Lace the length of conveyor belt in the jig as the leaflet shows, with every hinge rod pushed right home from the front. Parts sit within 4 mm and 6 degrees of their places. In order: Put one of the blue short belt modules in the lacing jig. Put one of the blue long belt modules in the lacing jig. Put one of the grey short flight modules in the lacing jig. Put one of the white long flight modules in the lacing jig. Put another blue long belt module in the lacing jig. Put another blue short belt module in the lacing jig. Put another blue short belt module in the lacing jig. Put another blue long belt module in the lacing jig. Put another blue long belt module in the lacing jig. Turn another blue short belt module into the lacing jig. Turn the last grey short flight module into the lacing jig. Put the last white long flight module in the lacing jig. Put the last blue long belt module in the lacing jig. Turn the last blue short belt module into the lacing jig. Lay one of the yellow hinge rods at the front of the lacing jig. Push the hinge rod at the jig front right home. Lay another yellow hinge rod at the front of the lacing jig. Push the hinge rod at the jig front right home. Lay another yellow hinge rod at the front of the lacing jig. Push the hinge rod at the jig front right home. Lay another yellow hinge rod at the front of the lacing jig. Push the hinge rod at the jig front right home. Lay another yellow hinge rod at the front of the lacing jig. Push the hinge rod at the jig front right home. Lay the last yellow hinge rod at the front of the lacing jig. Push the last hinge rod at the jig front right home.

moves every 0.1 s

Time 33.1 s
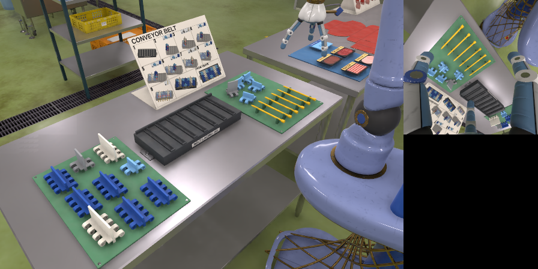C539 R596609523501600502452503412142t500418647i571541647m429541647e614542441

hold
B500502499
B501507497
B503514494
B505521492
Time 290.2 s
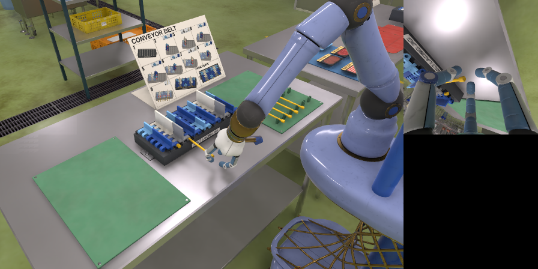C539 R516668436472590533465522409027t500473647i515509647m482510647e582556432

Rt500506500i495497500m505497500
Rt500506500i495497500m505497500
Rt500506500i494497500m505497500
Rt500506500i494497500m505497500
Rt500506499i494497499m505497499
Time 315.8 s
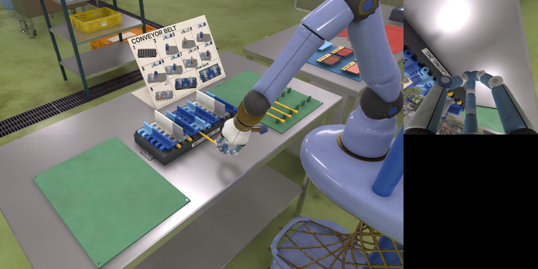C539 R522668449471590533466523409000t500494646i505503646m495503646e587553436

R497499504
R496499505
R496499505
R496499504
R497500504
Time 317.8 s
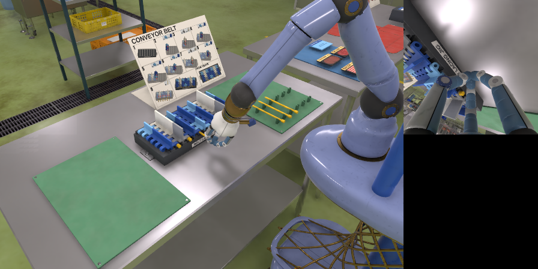C539 R513667458471590533466522409000t500494646i505503646m495503646e583555441

R496499504
R496499504
R497500504
R497500504
R496500504
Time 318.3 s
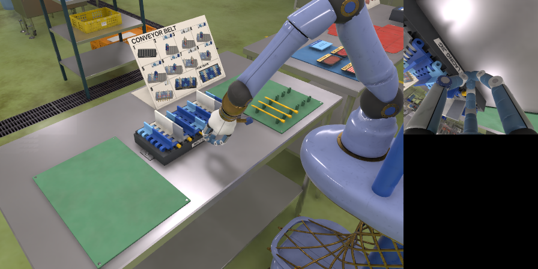C539 R511667460471590533466523409000t500494646i505503646m495503646e582556442

R496500504
R496499504
R497499504
R497500505
R496500504
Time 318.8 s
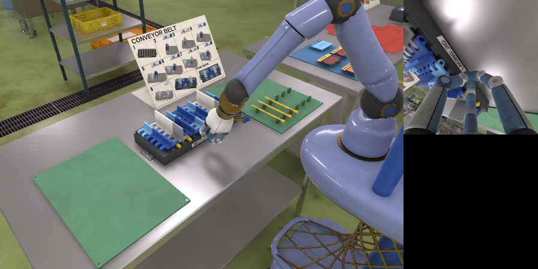C539 R509667462471590533466523409000t500494646i505503646m495503646e580556443

R496500504
R497500504
R497500504
R496500504
R496499504
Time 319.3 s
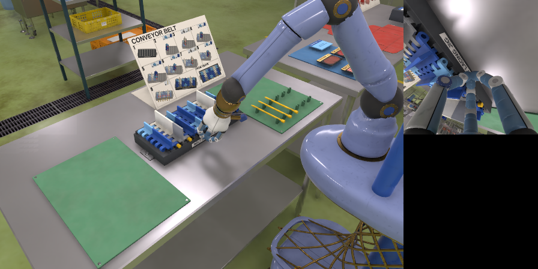C539 R507667464471590533466523409000t500494646i505503646m495503646e579557444

R496499504
R497500504
R497500504
R496500504
R496500504
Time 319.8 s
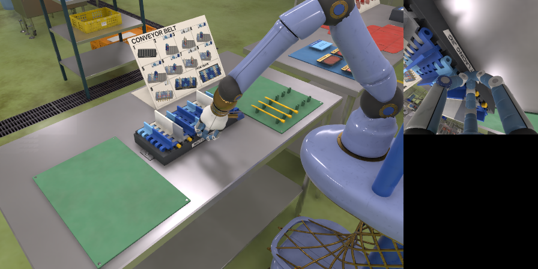C539 R505667466471590533466523409000t500494646i505503646m495503646e578558446

R496499504
R497499503
R497500503m526484478
R497500503
R500500501
hold
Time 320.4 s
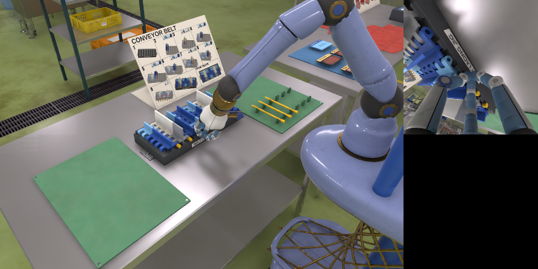C539 R505667466471590533466523409000t500495646i505504647m495504646e578558446

hold
hold
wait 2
R504498495
R511497489
R519496485
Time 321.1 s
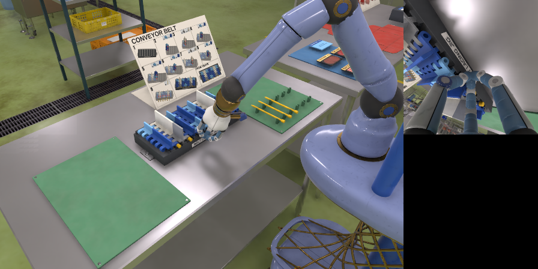C539 R508667463471590533466522409000t500495646i505504646m495504646e579557445

R525495486499501500500
R531493497496505498500
R535491510494508496500
R537490520492510495500
R539490525491511495500
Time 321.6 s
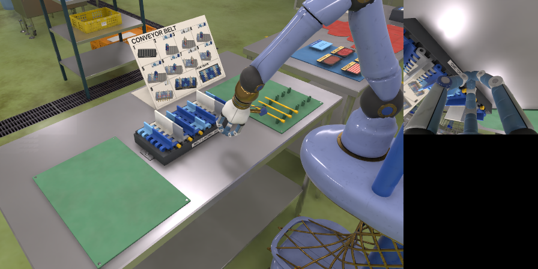C539 R527662467479594527455516412000t500495646i505504646m495504646e591550447

R539491528491512495500
R538492529492512494500
R537494531491511494500t500515490i480488484m520488484
R537496533491511495500t500504497i492495495m508495495
R537498534491512495500t500493501i505502500m495502500
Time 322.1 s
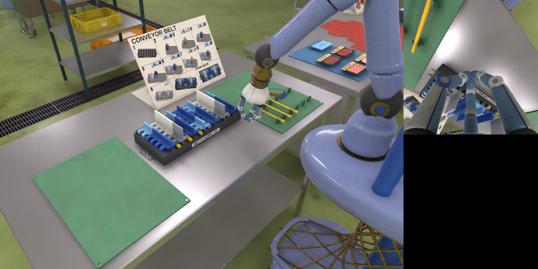C539 R548659483492598515439507421000t500493646i506503647m494503646e604545455

R536499533492512495500t500497500i503502500m497502500
R535500534492511495500t500493500i507504500m493504500
R535500534492510495500t500497500i503502500m497502500
R535500534494508496500t500493500i506504500m494504500
R536500533497504498500t500497500i503502500m497502500
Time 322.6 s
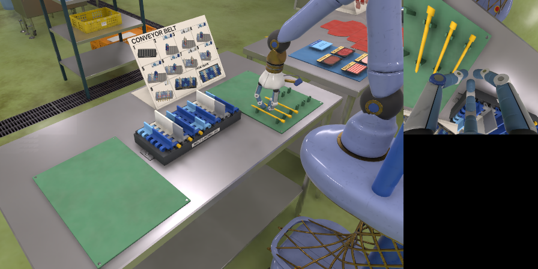C539 R567659500500600502426502433014t500484646i513508646m487508646e610545462

R534500531499501499500t500495500i505503500m495503500
R533501530
R529505526
R525509522
R519511517
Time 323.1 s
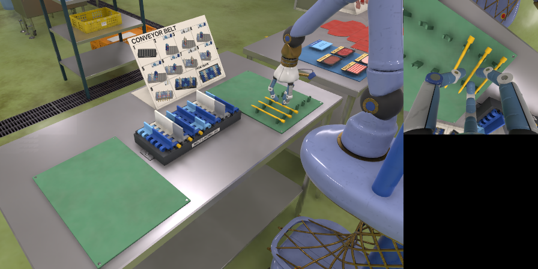C539 R583662515501600501426501433023t500481646i517510646m483510646e614545467

R514512513
R509510509
R506507506
hold
R501501500
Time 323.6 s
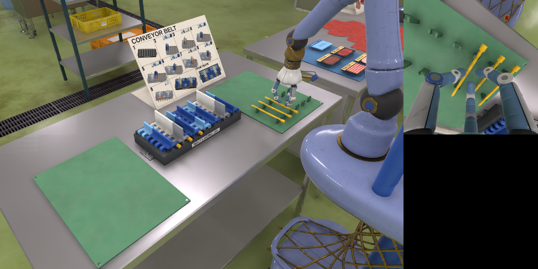C539 R587666518501600502426502433023t500481646i517510646m483510646e613547471

hold
hold
hold
R500504499
R500508498
R500510499501500499500
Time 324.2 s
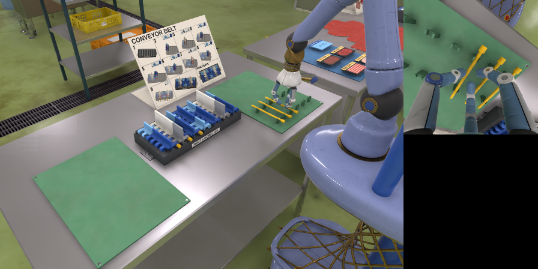C539 R587669518502600502426502433023t500481646i517510646m483510646e613547472

R500510500
R500508500
R501505500
R500503500
R500501500
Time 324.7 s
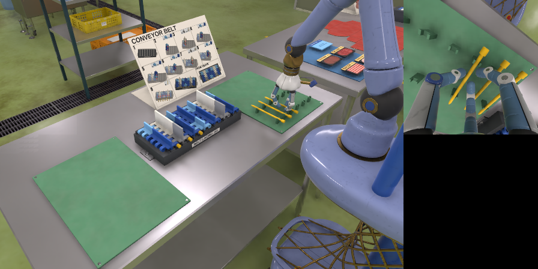C539 R587672518502600503426503433023t500481646i517510646m483510646e611549474

hold
hold
Rt500504500i496498500m503498500
hold
Rt500504500i496497500m503498500
Rt500504500i496497500m503498500
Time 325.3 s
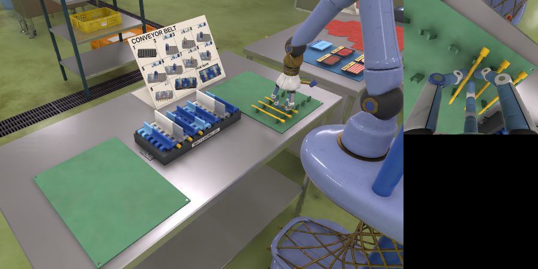C539 R587672518502600503426503433015t500485647i513508647m486508646e611549474

Rt500502500i496497500m503498500
Rt500499500i496498500m504498500
Ri495497500
Ri495497500m504498501
Ri499499500
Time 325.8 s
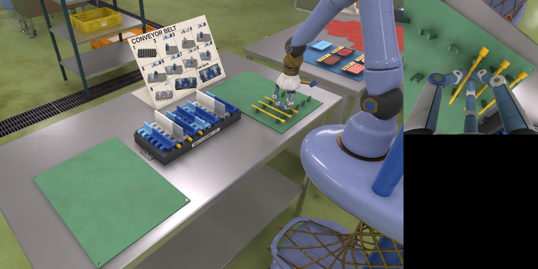C539 R587672518502600503426503433008t500484647i508505647m491505647e611549474

Rm504497500
Rm505497499
Rt500504498i494496497m505497497
Rt500508497i489494495m508495495
Ri490494495m507495495
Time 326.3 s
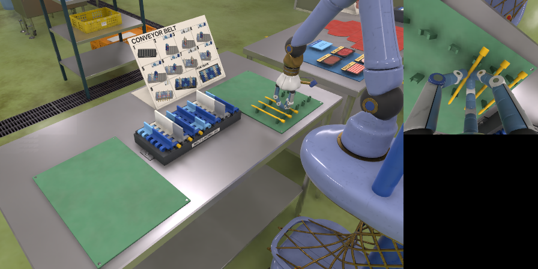C539 R587672518502600503426503433004t500485646i506504647m494504647e611549474

Ri491495495
Rm508496495
hold
R500496500
R500491500
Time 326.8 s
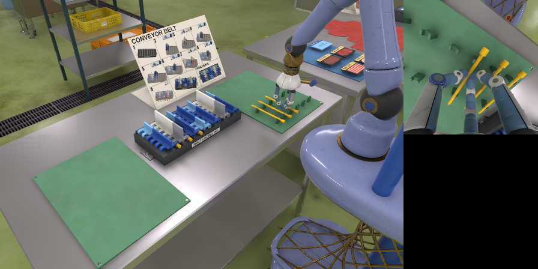C539 R587671518502600503426503433003t500485647i506504647m494504646e611548474

R499486498
R497483495
R491485488
R483492478
R477498471
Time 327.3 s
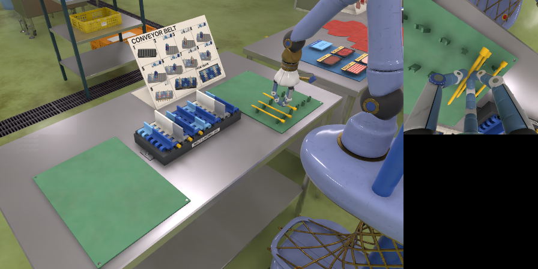C539 R581664511502600503426504433003t500485647i506504647m494504646e613546467

R474500466
R472500463
R471500461
R469501461
R467501463
